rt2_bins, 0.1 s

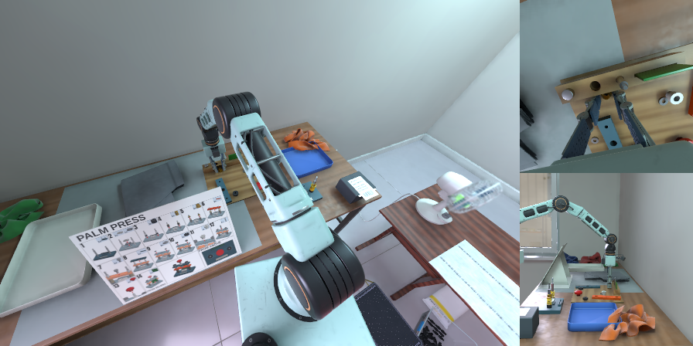R 629 202 36, 0 0 -100, 16 -99 0, 29. Base. Camera -6 119 736, 62 -13 -78, -21 -98 0

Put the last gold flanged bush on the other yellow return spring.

0 128 128 128 128 128 128 255 128 128 128
